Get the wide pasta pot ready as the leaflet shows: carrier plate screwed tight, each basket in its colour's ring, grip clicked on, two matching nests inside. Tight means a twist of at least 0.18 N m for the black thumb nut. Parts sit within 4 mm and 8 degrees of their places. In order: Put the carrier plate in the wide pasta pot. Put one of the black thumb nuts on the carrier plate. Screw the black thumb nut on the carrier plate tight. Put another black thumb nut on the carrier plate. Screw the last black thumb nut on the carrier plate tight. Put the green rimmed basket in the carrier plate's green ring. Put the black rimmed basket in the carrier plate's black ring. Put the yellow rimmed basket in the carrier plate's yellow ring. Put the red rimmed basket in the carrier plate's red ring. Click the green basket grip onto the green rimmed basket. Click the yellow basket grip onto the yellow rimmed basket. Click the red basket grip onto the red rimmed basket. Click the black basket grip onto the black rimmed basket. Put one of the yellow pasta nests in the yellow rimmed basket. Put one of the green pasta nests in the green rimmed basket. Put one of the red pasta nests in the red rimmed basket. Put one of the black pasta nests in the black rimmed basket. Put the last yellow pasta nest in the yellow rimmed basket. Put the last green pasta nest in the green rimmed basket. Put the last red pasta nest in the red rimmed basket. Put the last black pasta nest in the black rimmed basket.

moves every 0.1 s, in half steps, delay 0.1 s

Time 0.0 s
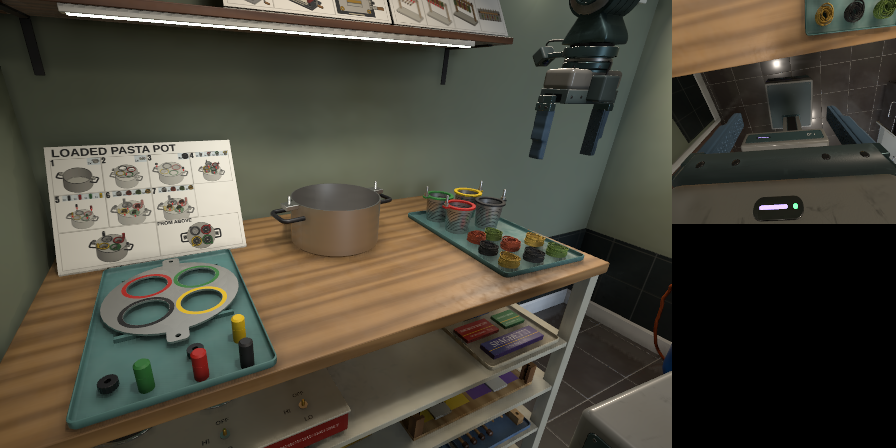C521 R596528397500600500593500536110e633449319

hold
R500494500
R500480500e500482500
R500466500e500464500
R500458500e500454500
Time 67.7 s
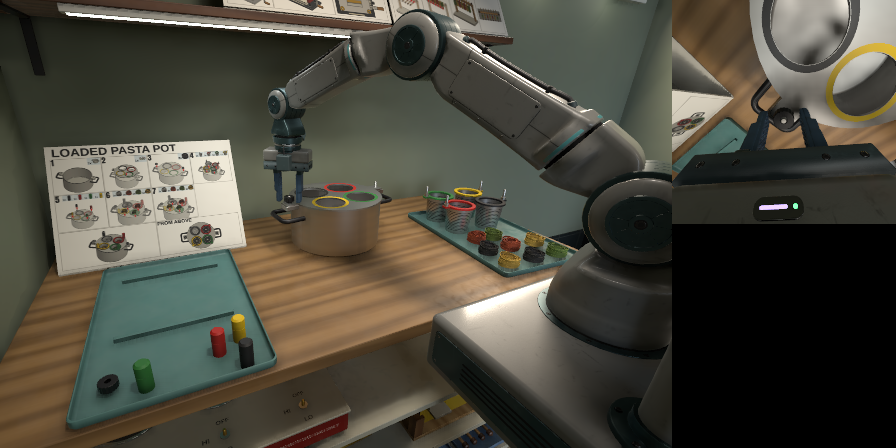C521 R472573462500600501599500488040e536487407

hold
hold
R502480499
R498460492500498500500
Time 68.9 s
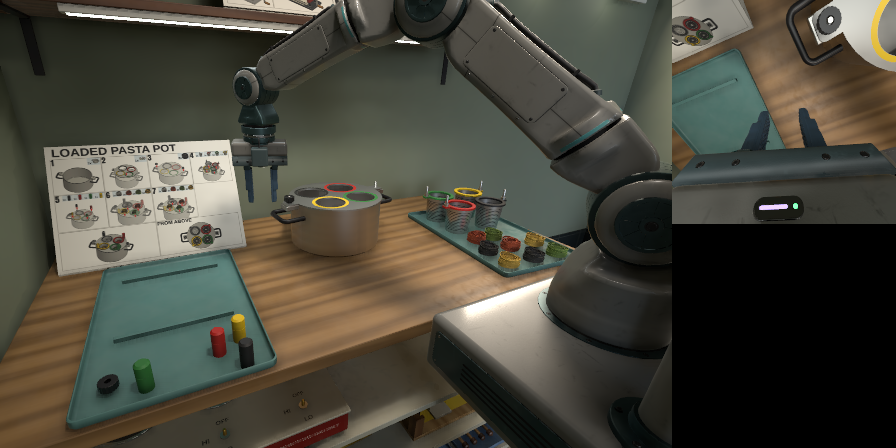C521 R460564429499600505597500524038e535474390

R466512412503460501500
R464514413505462502500
R464514411504462503500
R464514413504460503500
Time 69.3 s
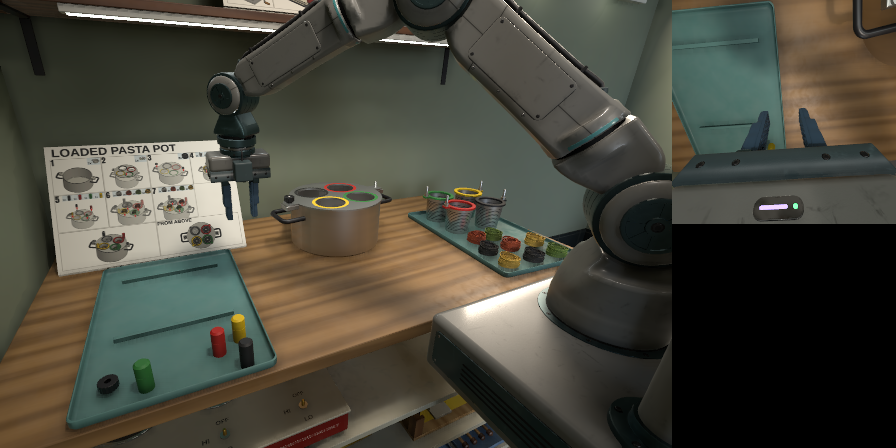C521 R453567411496600507587500550038e532473383

R464518413504460503500
R464520413504460503500
R465522410502462504500
R465522410502460504500
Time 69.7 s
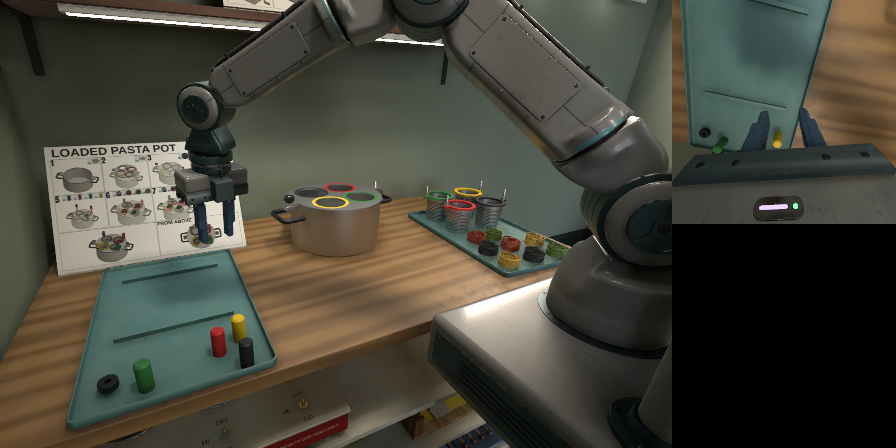C521 R445571392492599507569500573038e529474376

R465524410502460504500
R464522413502460504500
R465526415502462504500
R463526415502460504500
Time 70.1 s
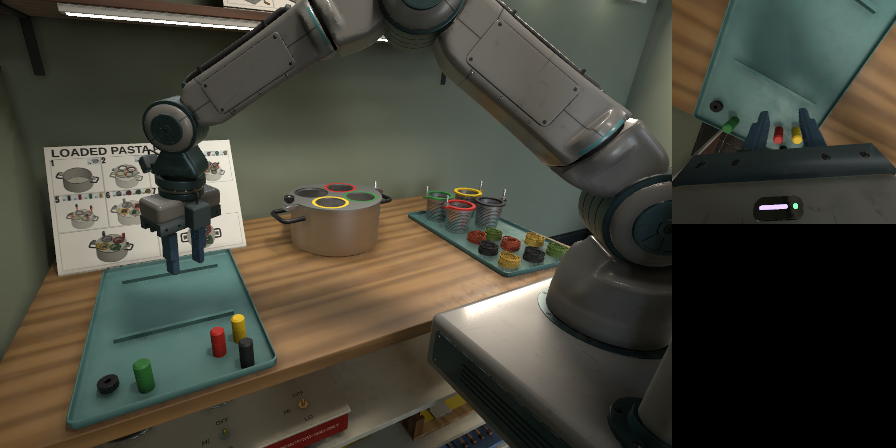C521 R438576374488599506545501589038e524478371

R463530415503460505500
R464534413501462506500
R465540410500464504500
R463546414500470504500
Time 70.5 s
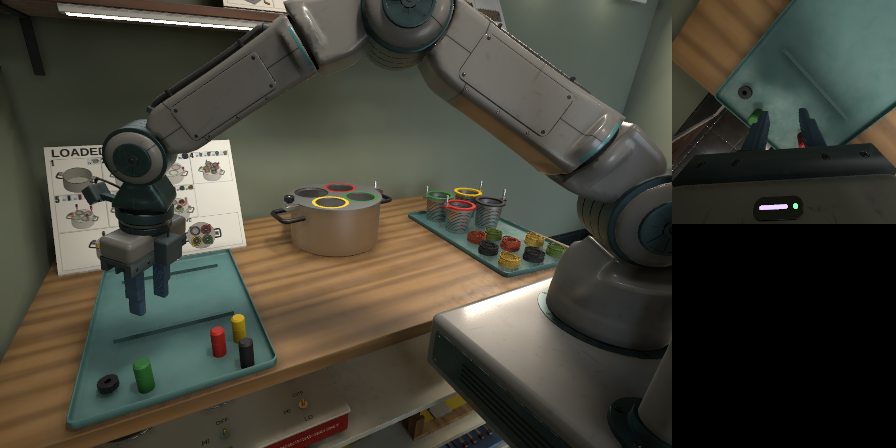C521 R430583356484599503519501598038e518485365

R465552428501478502500
R471550445501488502500
R482540468501494502500
R490526489
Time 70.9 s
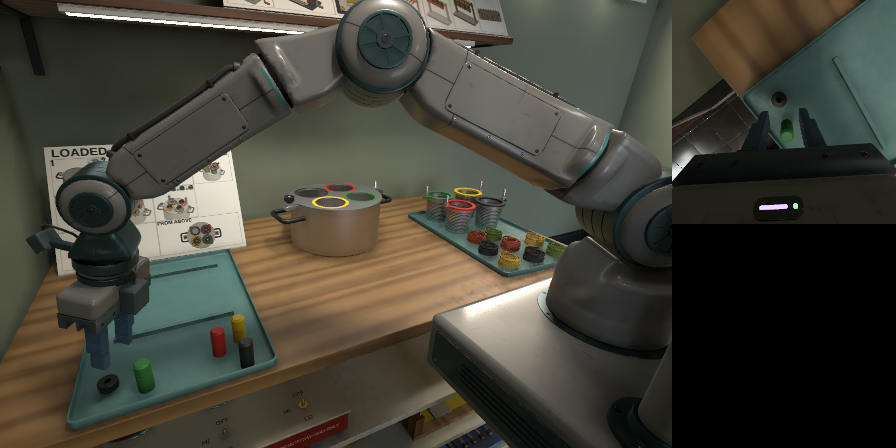C521 R424593344482598501508500600038e512495359

R497512499
hold
hold
R500500500
R498504501
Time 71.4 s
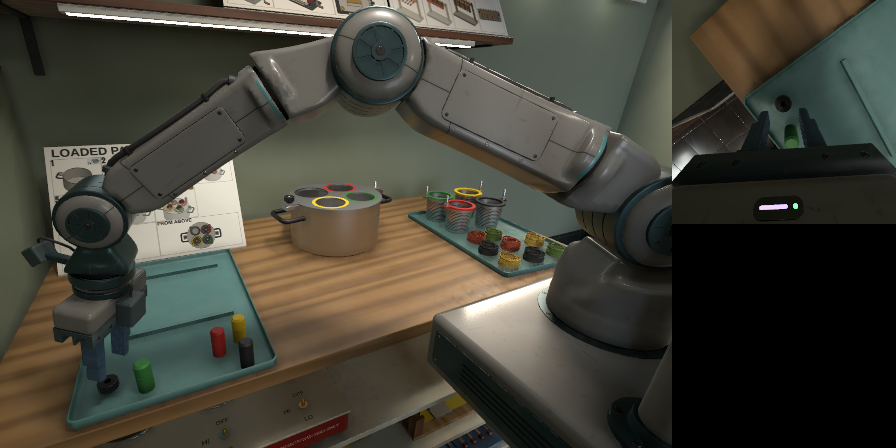C521 R424595344482598501508500600038e511496358

R495516498
R490530498
R490536498
R491536500
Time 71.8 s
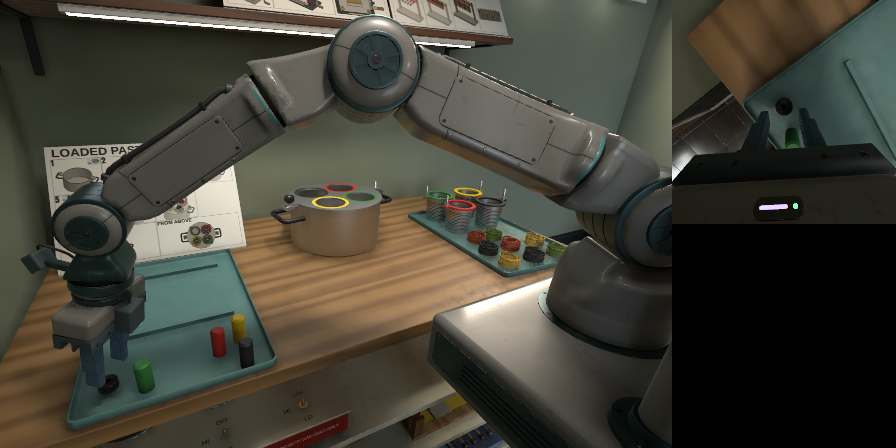C521 R422599343482598501508500600038e509501358

R494528501
R496522500
R498512501
hold
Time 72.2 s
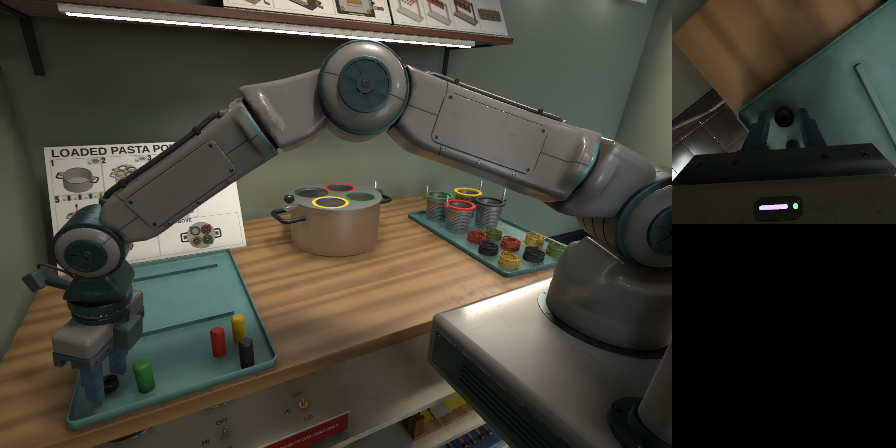C521 R421605343482598501508500600038e508505357

hold
hold
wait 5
R501500502500500500462
hold
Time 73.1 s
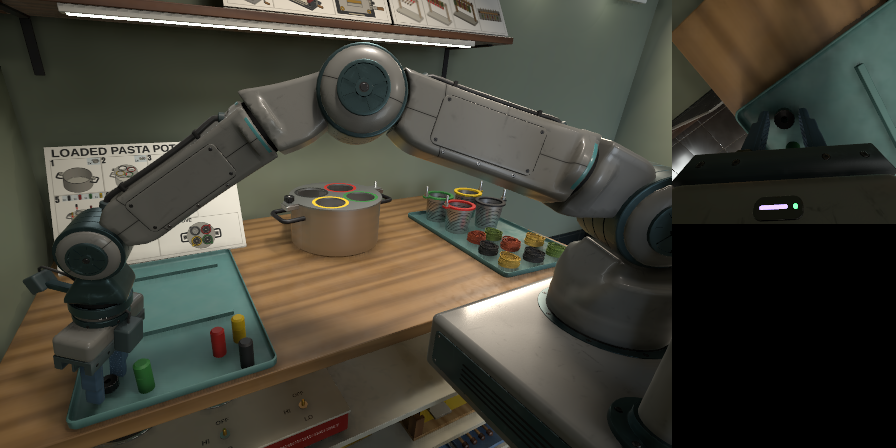C521 R421605343482598501508500600037e508505357

hold
hold
R501488502
R503468501
R515446517
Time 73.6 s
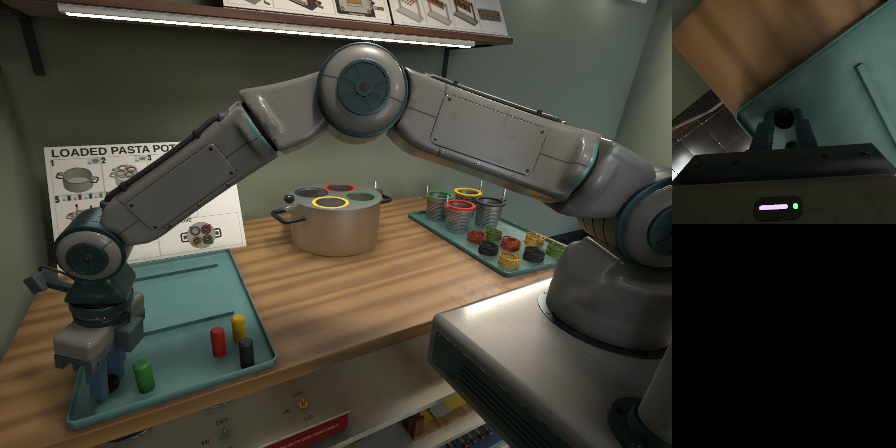C521 R421603344482598501508500600025e509503358

R533432544500502500500
R547430570497506499500
R558438583499510498500
R562450586499512498500
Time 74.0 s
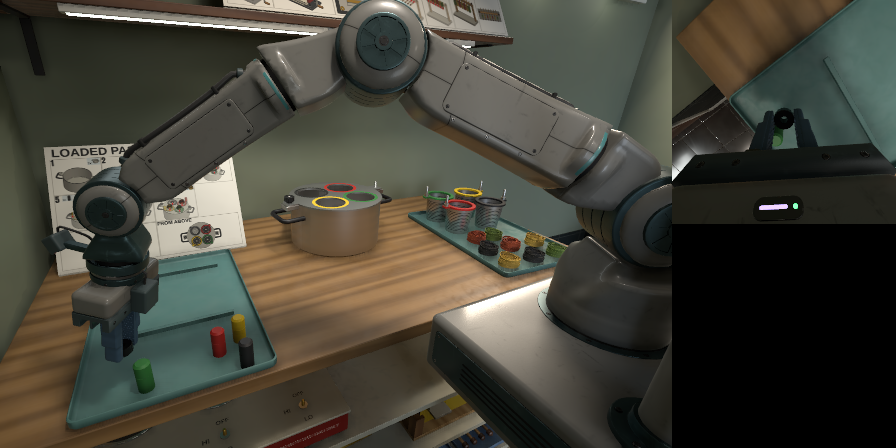C521 R428590354482598501511501599025e517487366

R562456588500516500500
R563458589500518500500e553442545
R564458591499520498500
R562462592499520498500
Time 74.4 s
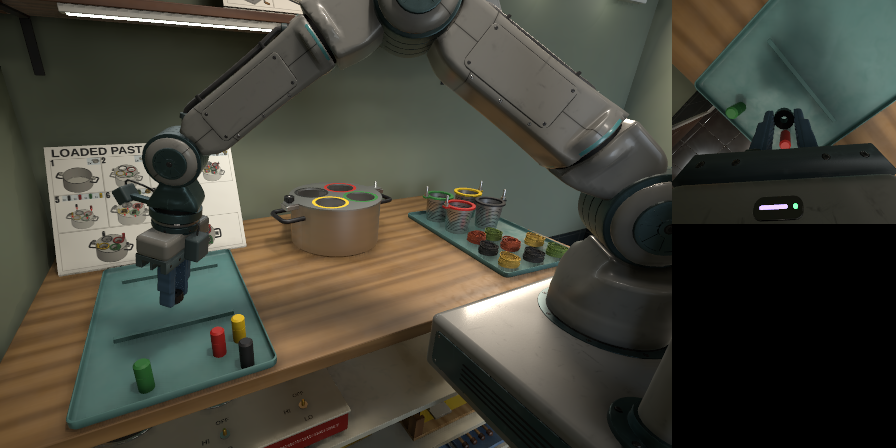C521 R441581372482598503522501598025e528475375

R561464593502520499500
R562466592502522499500
R564468596500522500500
R566470595499520498500
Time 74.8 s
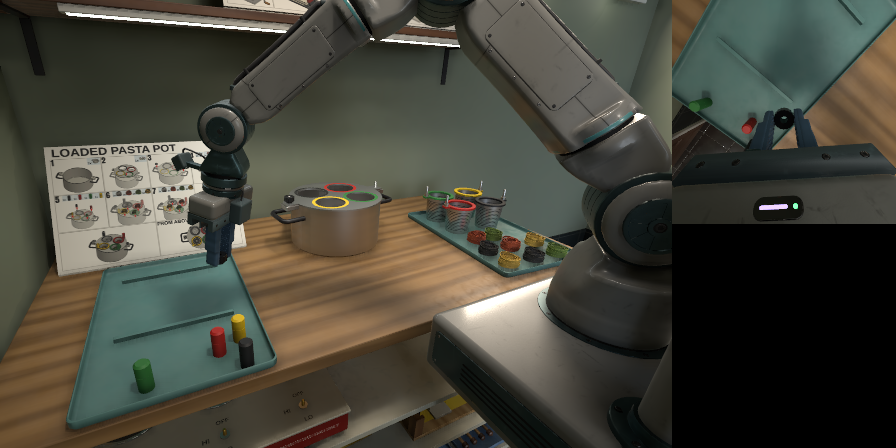C521 R454574391483598506537500593025e539466381

R566470595499520498500
R565470593500520500500
R565472593500522500500
R566476595500522500500
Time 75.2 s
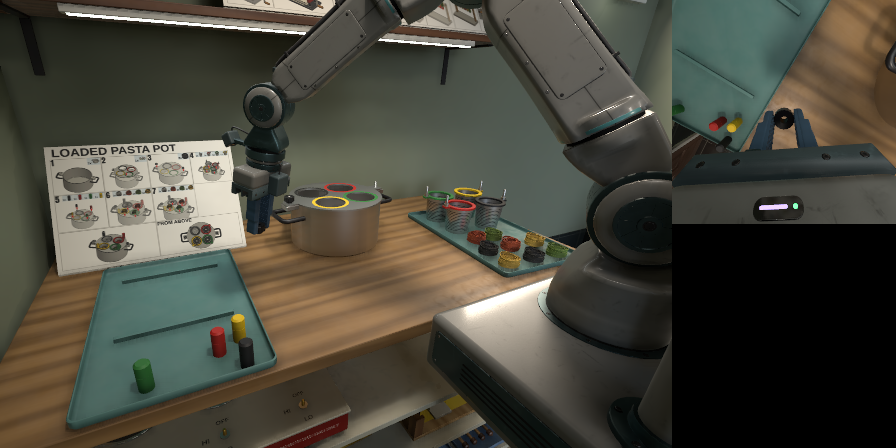C521 R468567411484598508550501587025e549460386

R566478595499520498500
R565478597500520500500
R565478597500522500500
R567480597502522499500
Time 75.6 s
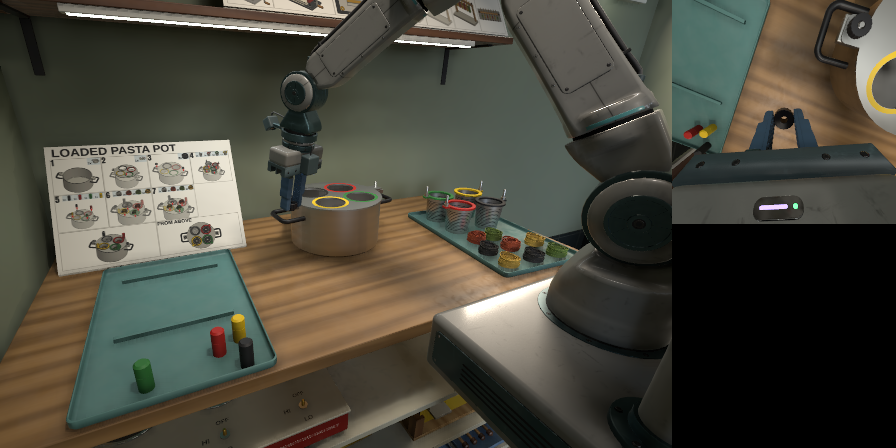C521 R481563431485598510562501578025e557458391

R566480595502520499500
R568480594500520500500
R569482596500520500500
R567484597500522500500
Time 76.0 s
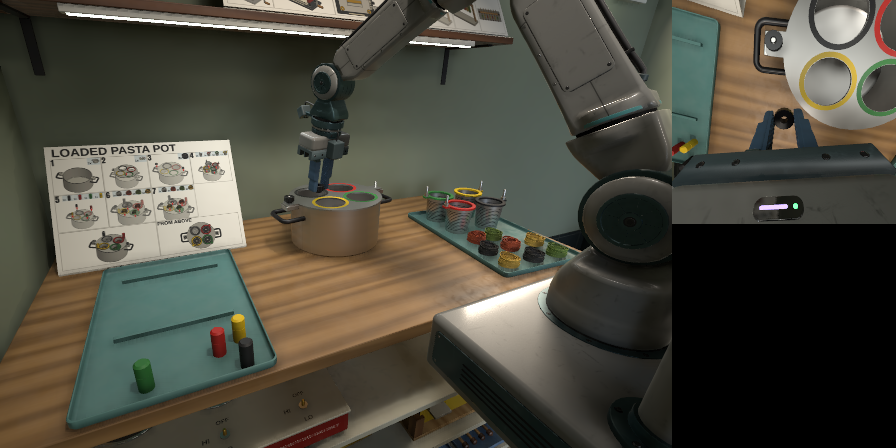C521 R495558451487598513573501568025e563458396

R564488596500522500500
R564488596502520499500
R566490595502520499500
R568494594500520500500
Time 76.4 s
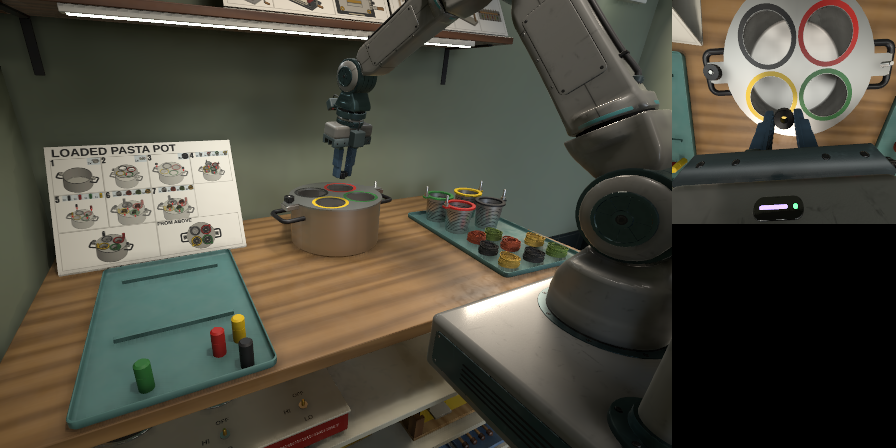C521 R509556471489598515583501556025e567460403

R567498597500518500500
R567502597500514500500
R566508595500512500500
R561520584500508500500
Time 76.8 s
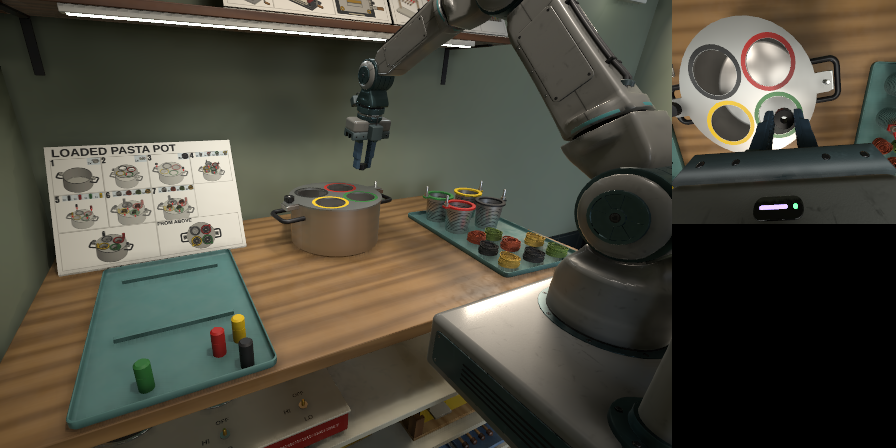C521 R522556491491598515589501546025e571467413

R547536566502504499500
R529540542
R511534517
R502522504
